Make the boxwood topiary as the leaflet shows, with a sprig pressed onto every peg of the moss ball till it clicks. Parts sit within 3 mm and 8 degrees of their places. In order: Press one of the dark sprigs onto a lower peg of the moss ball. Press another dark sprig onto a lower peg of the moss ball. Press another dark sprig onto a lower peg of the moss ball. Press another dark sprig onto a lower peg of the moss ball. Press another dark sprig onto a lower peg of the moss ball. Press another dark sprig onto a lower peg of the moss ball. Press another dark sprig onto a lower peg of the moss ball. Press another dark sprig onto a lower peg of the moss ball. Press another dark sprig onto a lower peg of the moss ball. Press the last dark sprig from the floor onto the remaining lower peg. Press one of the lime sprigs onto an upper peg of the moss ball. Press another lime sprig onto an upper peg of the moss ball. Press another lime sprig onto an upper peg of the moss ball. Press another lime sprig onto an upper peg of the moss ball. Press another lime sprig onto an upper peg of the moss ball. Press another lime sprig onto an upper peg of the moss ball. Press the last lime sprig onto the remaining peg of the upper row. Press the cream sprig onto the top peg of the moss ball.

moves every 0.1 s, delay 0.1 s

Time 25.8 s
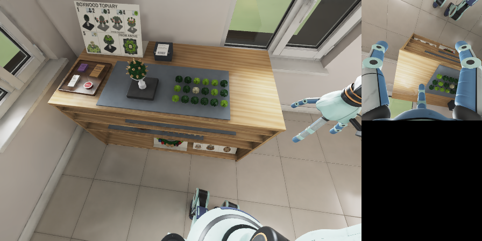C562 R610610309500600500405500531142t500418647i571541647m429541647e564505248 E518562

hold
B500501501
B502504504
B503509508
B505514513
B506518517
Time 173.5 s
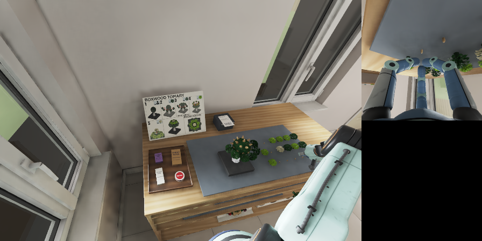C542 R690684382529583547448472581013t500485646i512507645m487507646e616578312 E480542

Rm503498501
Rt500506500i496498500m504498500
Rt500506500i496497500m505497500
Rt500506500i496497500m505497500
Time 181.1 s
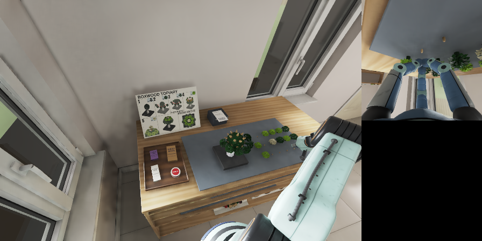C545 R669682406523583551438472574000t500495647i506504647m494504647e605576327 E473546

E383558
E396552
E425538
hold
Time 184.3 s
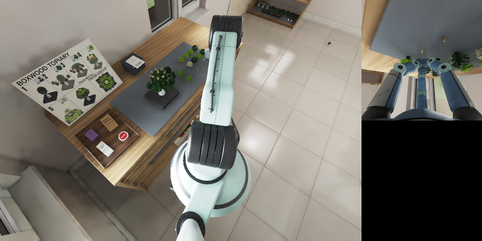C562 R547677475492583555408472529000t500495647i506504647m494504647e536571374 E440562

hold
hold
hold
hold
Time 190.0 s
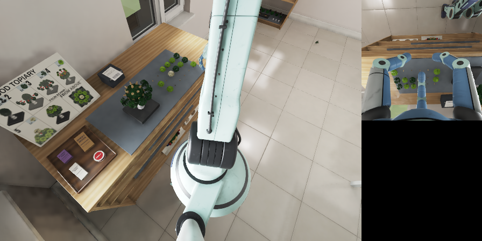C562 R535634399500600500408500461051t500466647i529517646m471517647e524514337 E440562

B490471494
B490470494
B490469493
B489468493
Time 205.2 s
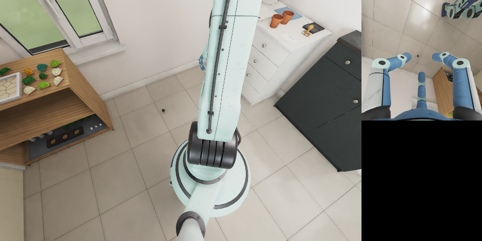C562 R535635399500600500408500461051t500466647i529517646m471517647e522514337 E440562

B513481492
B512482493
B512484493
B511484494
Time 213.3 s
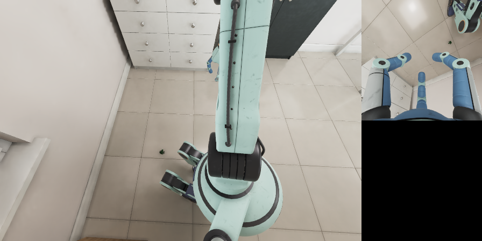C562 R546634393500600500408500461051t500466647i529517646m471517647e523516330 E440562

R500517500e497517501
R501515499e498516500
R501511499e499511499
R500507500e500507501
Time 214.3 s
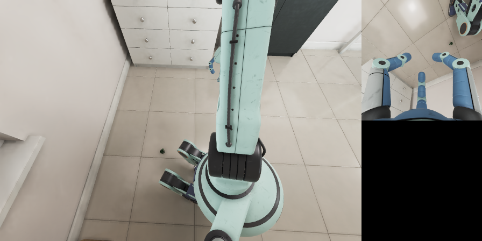C562 R547634392500600500408500461051t500466647i529517646m471517647e524515330 E440562

R495508504501504500500
R492514507501506500500
R489520510501509500500
R484526513501512499500
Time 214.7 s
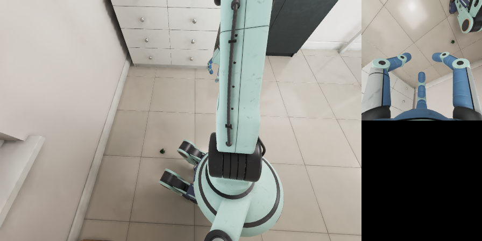C562 R545638394500600500406500467051t500466647i529517646m471517647e523518334 E440562

R479533515501514499500
R475538515502516499500
R470545515503519499500
R466549514503521499500
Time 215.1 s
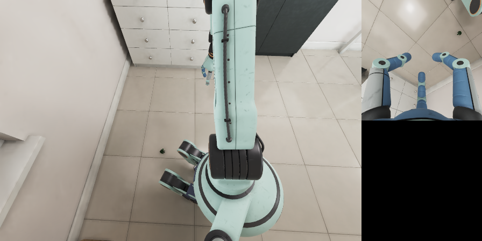C562 R535653400502600502401502490051t500466647i529517646m471517647e518528344 E440562

R462554511504522500500
R457560507505524501500
R453564503505525501500
R451566497505526501500
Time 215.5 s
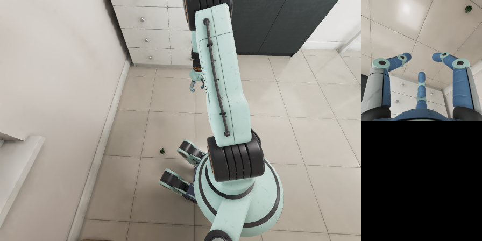C562 R518678404504600506403503524051t500466647i529517646m471517647e508546354 E440562

R450568491506527502500
R449569484506527503500
R450569477506527504500
R451568471507527505500
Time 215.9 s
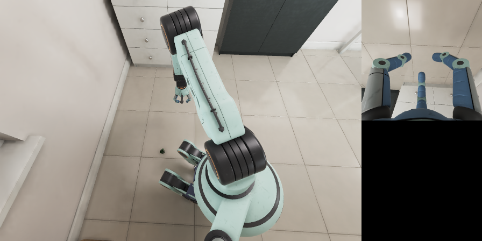C562 R496708399505599511420497560051t500466647i529517646m471517647e493569358 E440562

R453567466507527506500
R456565461506526507500
R460559459505525507500
R464556456505524508500
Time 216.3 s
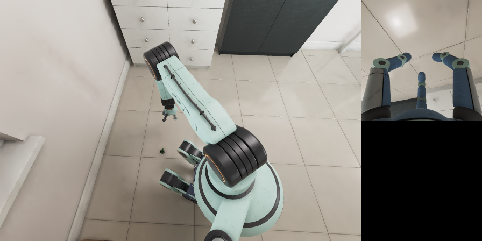C562 R478737384503598518451486586051t500466647i529517646m471517647e477593352 E440562

R470552453505522509500
R475547452504521509500
R480543453504519509500
R486537457503517509500
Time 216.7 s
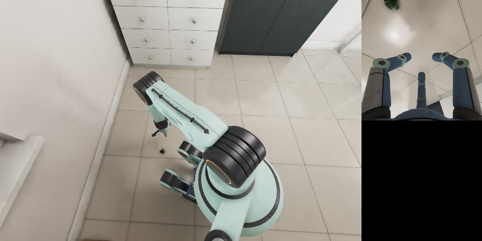C562 R466758364498597524484476596051t500466647i529517646m471517647e466613339 E440562

R491531460502515508500
R494526465501513507500
R496522469501511507500
R497517475501508506500
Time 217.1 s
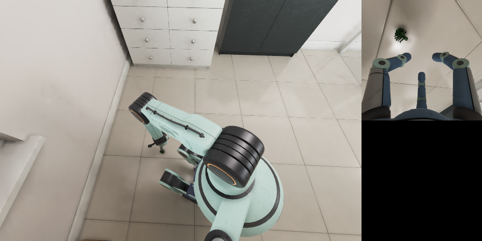C562 R462771347494596528508473596051t500466647i529517646m471517647e462626329 E440562

R498512481500506504500
R499507489500504503500
R501504494500502501500
hold
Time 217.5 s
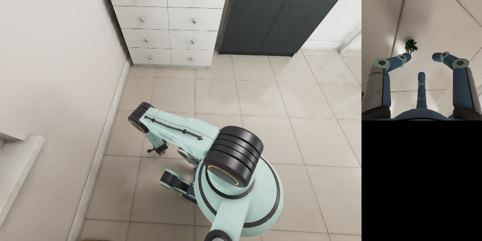C562 R461776340491595529517473595051t500466647i529517646m471517647e461630324 E440562

hold
hold
R499503500
R499506500
R499509500500501500500
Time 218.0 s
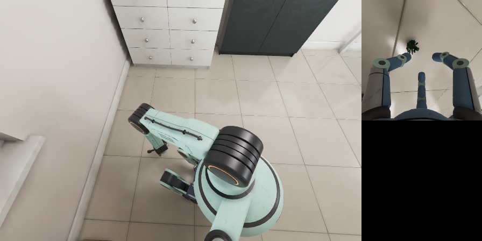C562 R461777340491595529518473595051t500466647i529517646m471517647e461631324 E440562

R498513499
R498516499499501500500
R498518500499501500500
R499517500499501500500
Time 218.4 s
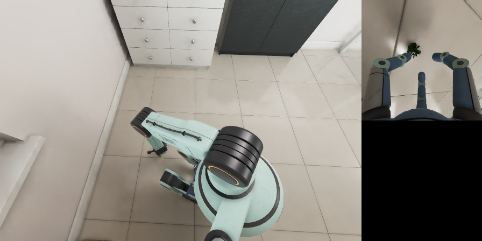C562 R461783340491596528519474595051t500466647i529517646m471517647e464637322 E440562

R499514500499501500500
R500511500
R499507500500501500500
R500504500
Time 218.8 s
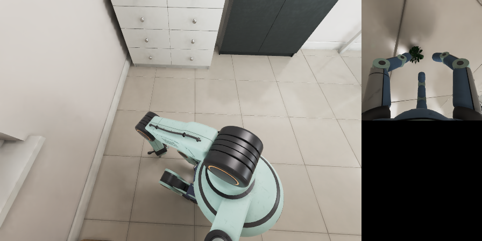C562 R460789340492596528520475595051t500466647i529517646m471517647e466642320 E440562

hold
hold
hold
R500501500
R500503499
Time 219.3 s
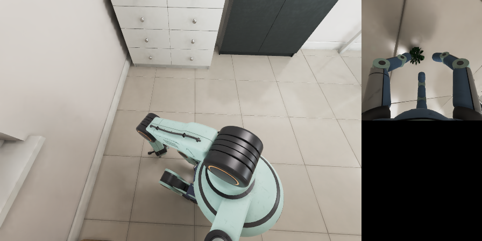C562 R460789340492596528521474594051t500466647i529517646m471517647e466643320 E440562

R500505499500500499500
R499506499
R500506499
R500505499
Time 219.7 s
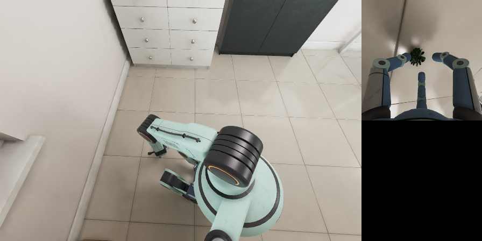C562 R460792339493596528520474594051t500466647i529517646m471517647e468645319 E440562

R500505500
R500505500
R500506500
R500506500
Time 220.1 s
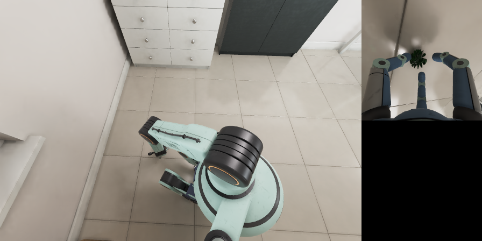C562 R460794339493596528520474594051t500466647i529517646m471517647e469648318 E440562

R499506500
R500506500
R500506500
R500505500
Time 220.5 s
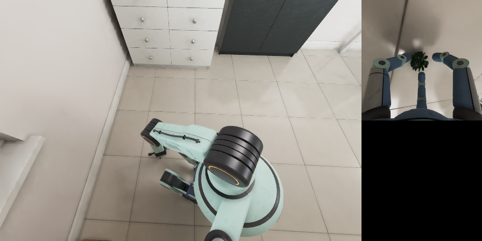C562 R460797339493596528520474594051t500466647i529517646m471517647e471650317 E440562

R499505500
R500504500
R500503500
hold
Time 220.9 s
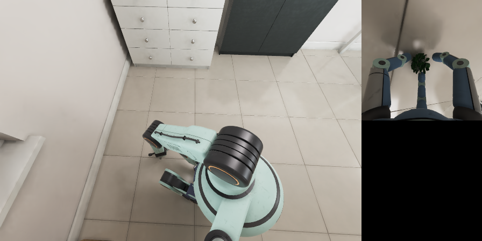C562 R460798339493596528520474594051t500466647i529517646m471517647e472652316 E440562

R500500500
hold
hold
R500500501t500506500i496498500m504498500
hold
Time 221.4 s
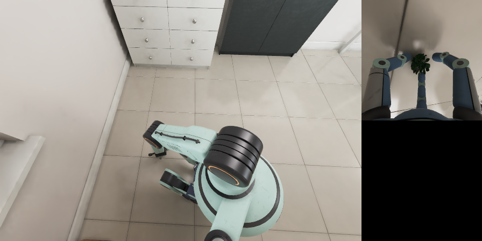C562 R460799339493596528520474594050t500467647i529517646m471516647e472652316 E440562

R500500501t500506500i496498500m504498500
Rt500506500i496498500m504498500
Rt500506500i496498500m504498500
Rt500506500i496498500m504498500
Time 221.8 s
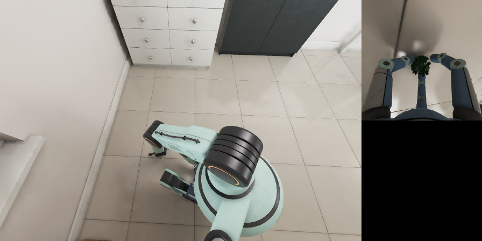C562 R460799340493596528520474594037t500476647i523514646m476514647e472652316 E440562

Rt500506500i496498500m504497500
Rt500501499i496498500m500500499
Ri496497500m500499499
Rt500504499i499499500m503497499
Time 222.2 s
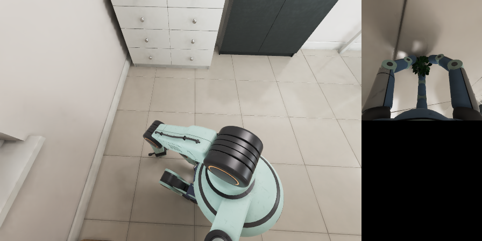C562 R460799340493596528520474594033t500477647i520512647m476514647e472652316 E440562

Rt500507498i498498498m507496498
Rt500508498i497498498m508496498
Rt500508497i493496497m510494497
Rt500508497i493496497m510492496
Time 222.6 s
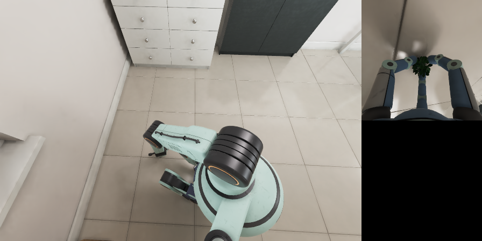C562 R460799340493596528520474594029t500480647i518511646m478515647e472652316 E440562

Rt500508497m510491496
Ri495498498m510491495
Rm510490495
Rt500509496
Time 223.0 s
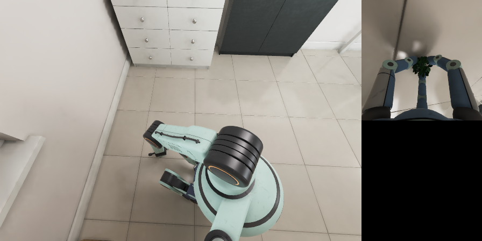C562 R460799340493596528520474594027t500480647i517510645m479514647e472652316 E440562

hold
Ri495498498
Rm511490495
Rm511489494
Ri494497498
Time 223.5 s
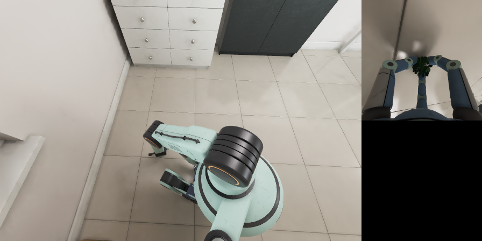C562 R460799340493596528520474594027t500481647i516510645m478513647e472652316 E440562

Rt500510496
hold
hold
Ri494497497m512489494
hold
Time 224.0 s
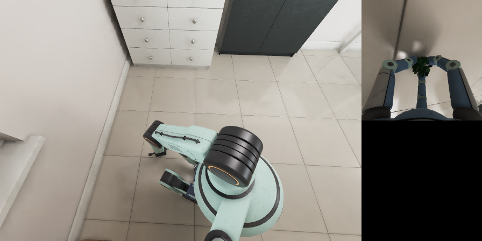C562 R460799340493596528520474594027t500481647i516510645m478513647e472652316 E440562

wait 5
Rt499511495i496497498
hold
R500498500
R500495500
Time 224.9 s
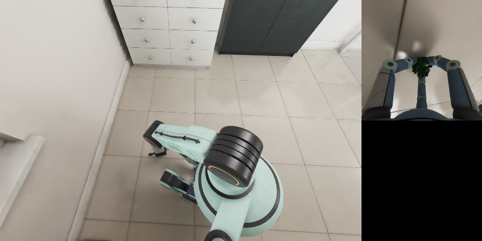C562 R460799340493596528520474594026t500481647i516510645m478513647e472652316 E440562

R500492500
R500489499
R500484500
R500480500t499511496i496498499m512488494
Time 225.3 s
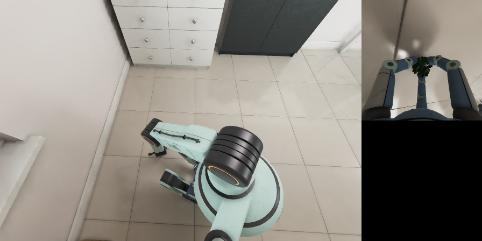C562 R460794340493596528520474594026t500481647i516510645m478513647e468647318 E440562

R500475501
R500473501
R500472500
R500472500
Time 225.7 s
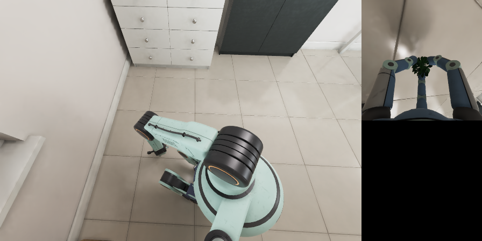C562 R460783340493596528520474594027t500481647i516510645m478513647e463635322 E440562

R500476500
R500481500
R500490500
R500497500
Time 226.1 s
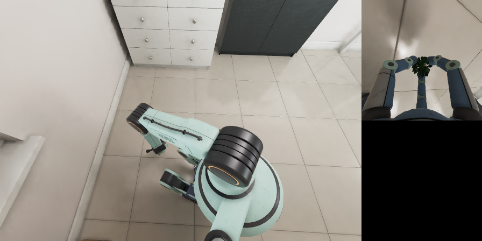C562 R460774340493596528520474594027t500481647i516510645m478513647e459627324 E440562

hold
hold
R500499500
R501497500t499511495i497498498m512488493
R501494500e501494501
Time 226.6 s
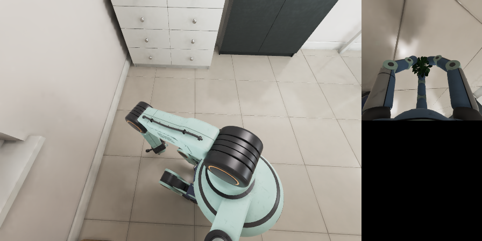C562 R460773340493596528520474594027t500481647i516510645m478513647e459626324 E440562

R500490500e501489500
R500485500e502485500
R500481500e502481500
R500477500e502477500
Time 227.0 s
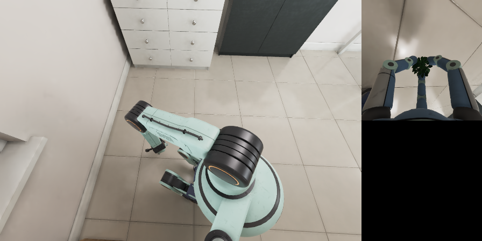C562 R459772340493596528520474594027t500481647i516510645m478513646e459625324 E440562

R500473500e502473500
R500475500e503475499
R499478501e505478498
R499479500e505479498
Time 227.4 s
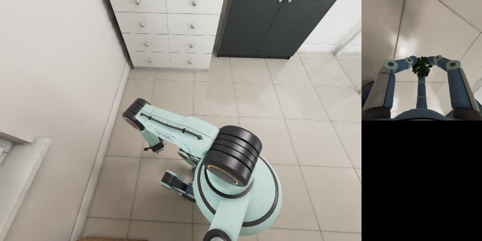C562 R457770342493596528521474594027t500481647i516510645m478513646e457623325 E440562

R499480500t499511495i498498499e505480498
R500481500e505481498
R500479501e505479498
R500478500e504478498
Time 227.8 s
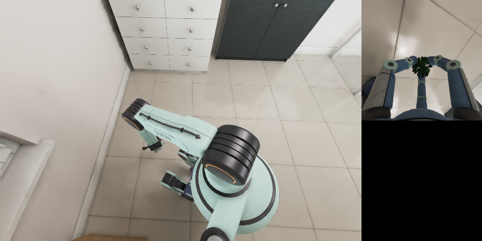C562 R453771344493596528520474594027t500481647i516510645m478513646e456624326 E440562

R500480500e504480498
R500480500e503480499
R499480500500500501500e503480499
R499479500e502479499
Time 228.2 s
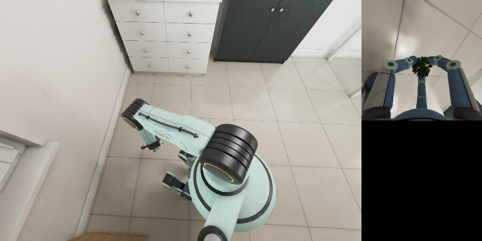C562 R451772345493596528521474594027t500481647i516510645m478513646e456625326 E440562

R500480500e502480500
R501481500e501481500
R500481500e501481500
R500480500e500480500
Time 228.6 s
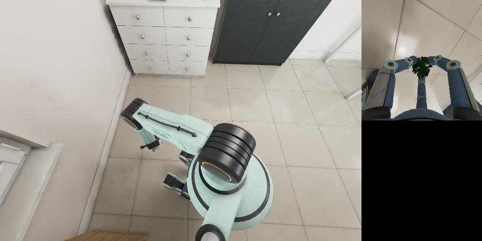C562 R450772346492596528521475594027t500481647i516510645m478513646e455625327 E440562

R499478500e499478501
R499479501e499478501
R499479501e499479501
R499478501e498478501
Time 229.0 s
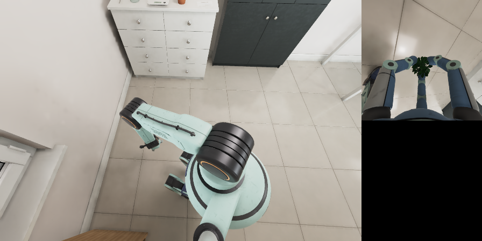C562 R449771346492596528521475594027t500481647i516510645m478513646e454625328 E440562

R500479500e498479501
R500478500e498478502
R499477501e497477502
R499478500e497478502
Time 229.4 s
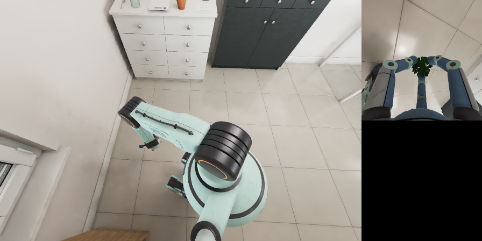C562 R448771347492596528521474594027t500481647i516510645m478513646e452624329 E440562

R499477500e496477502
R499477501e496476503
R499477501e495477504
R500479500e494479504
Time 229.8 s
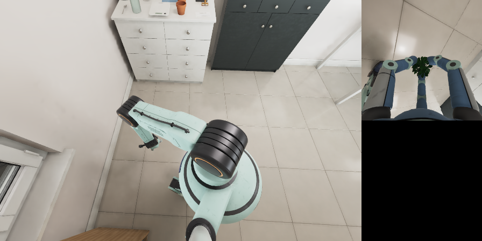C562 R447772347492596528521475594027t500481647i516510645m478513646e449625331 E440562

R500484499e495484504
R503489498e495489504
R502491499t499511495i499498500
R503498498e498497502
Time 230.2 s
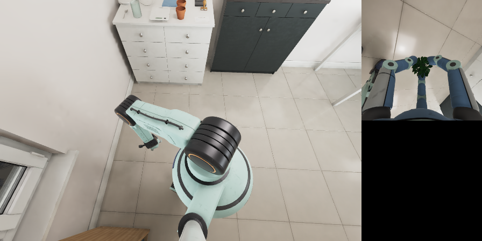C562 R446774348492596528521474594027t500481647i517510645m478513646e447627333 E440562

R507502496499500499500
hold
hold
hold
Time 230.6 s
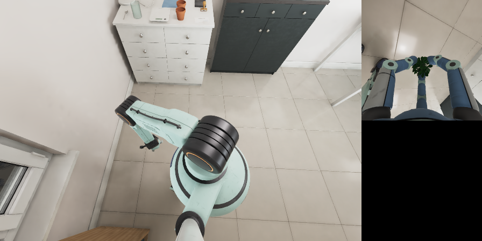C562 R448775347493596527521475595027t500481647i517510646m478513646e447628333 E440562

hold
R493494501500501501500
R486489502498503502500
R479484502497505502500
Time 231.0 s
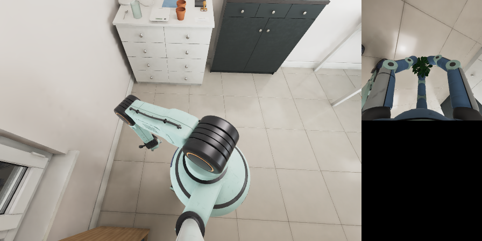C562 R445773347492596526523476594027t500481647i517510646m478513646e446626333 E440562

R475481502496506502500t499511495i497499499
R468474502495508504500
R464468502494509504500
R462464502493509504500
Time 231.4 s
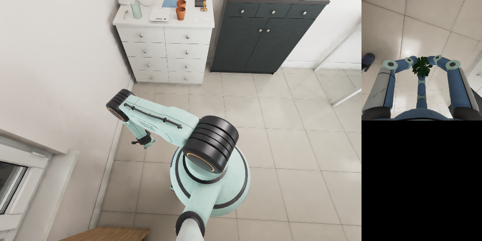C562 R432762347490597520534484593027t500481647i517510646m478513646e441614333 E440562

R463463500492510503500
R466462499493510502500
R468461499494509502500
R477470498495507502500
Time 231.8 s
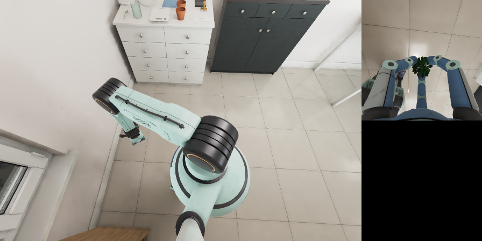C562 R417746347488599512548495588027t500481647i516510646m478513646e438598331 E440562

R485480498496504501500
R488484498497503501500
R489484498497503501500
R489484498497503501500
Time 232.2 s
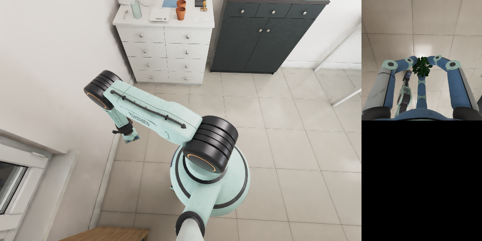C562 R412738345488599508553500585027t500481647i516510646m478513646e437591331 E440562

R487478498497505500500
R481466497496507500500
R478458494495509500500
R478455492494509499500
